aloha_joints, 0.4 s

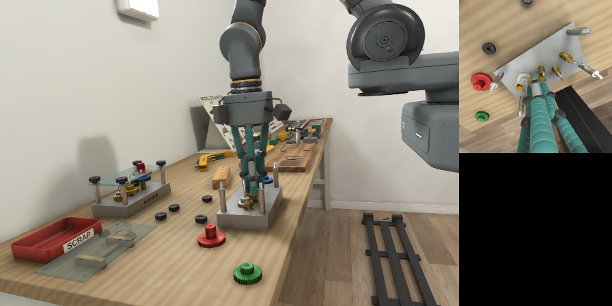R joints -22 26 22 141 -5 20 -23, 447 43 863, 0 0 -100, 24 -97 0, 15. Torso joints 742. Base. Camera 268 638 1062, 35 -92 -19, -94 -34 -8
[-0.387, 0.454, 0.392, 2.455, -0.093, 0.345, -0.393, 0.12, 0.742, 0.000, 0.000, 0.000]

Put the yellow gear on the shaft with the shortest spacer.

[-0.389, 0.458, 0.410, 2.459, -0.085, 0.319, -0.388, 0.00, 0.742, 0.000, 0.000, 0.000]
